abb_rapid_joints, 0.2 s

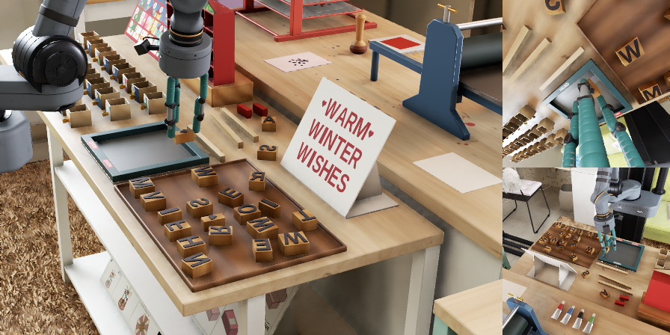R joints 27 -33 18 130 13 38 -23, 476 19 83, 1 21 -98, 0 -98 -21, 47. Torso joints 731. Base. Camera -115 -1456 766, 41 80 -44, 89 -45 1
MoveAbsJ [27.0,-33.0,17.7,130.2,13.3,37.5,-23.2], vmax, fine, tool0;
g_MoveTo 46.9;
Set_torso [730.8];
Set_base [0.0,0.0,0.0];

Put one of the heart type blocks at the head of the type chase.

MoveAbsJ [26.0,-32.5,17.9,129.9,11.3,37.7,-21.0], vmax, fine, tool0;
g_MoveTo 41.6;
